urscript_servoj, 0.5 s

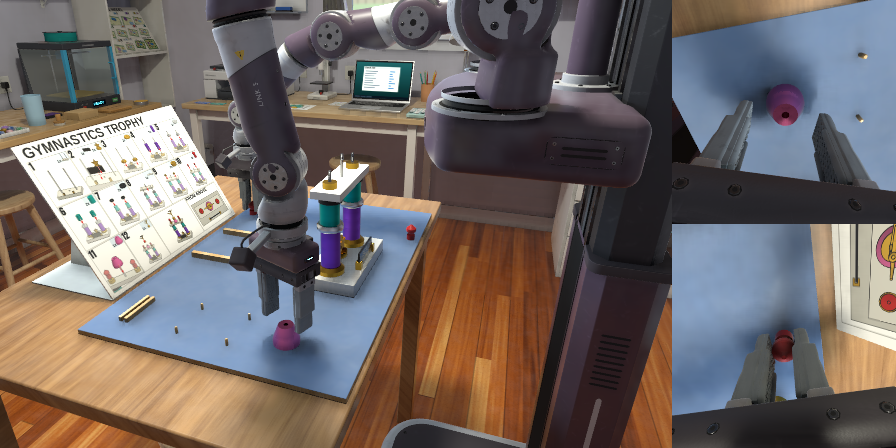R joints 0 98 -11 48 0 45 91, 598 -185 38, 0 0 -100, 100 -1 0, 21. L joints 12 46 42 104 -1 -12 -122, 310 243 60, 0 0 -100, 94 -35 1, 58. Torso joints 802. Base. Camera 41 790 471, 30 -86 -40, -94 -33 0
servoj([-0.0060, 1.7103, -0.2000, 0.8363, 0.0045, 0.7888, 1.5827]) # right
rq_move(199) # right
servoj([0.2174, 0.8014, 0.7330, 1.8126, -0.0163, -0.2120, -2.1288]) # left
rq_move(97) # left
set_torso([0.802])
set_base([0.000, 0.000, 0.0000])

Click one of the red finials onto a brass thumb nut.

servoj([-0.0308, 1.4691, -0.1559, 1.1183, 0.0020, 0.7056, 1.5777]) # right
rq_move(255) # right
servoj([0.2178, 0.8011, 0.7334, 1.8132, -0.0167, -0.2130, -2.1289]) # left
set_base([0.000, 0.000, -0.0001])
